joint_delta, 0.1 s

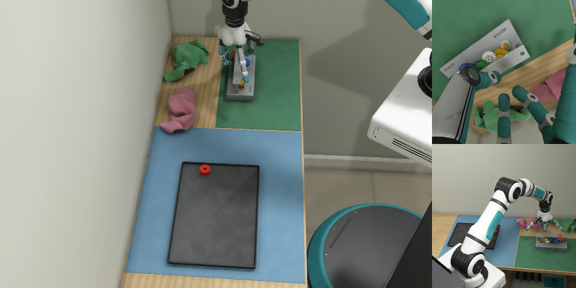R joints -4 53 79 1 48 -32, 694 50 140, 0 1 -100, 81 58 1, 24, tips 0 -20 147, 113 -37 129, 12 16 146, -11 16 146, -111 -36 131. Torso joints 808. Camera -72 1106 1307, 40 -49 -78, -80 -60 -3

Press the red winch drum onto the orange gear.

R465490526499484500501t500500500i499500500m500500500r500500500l497499497
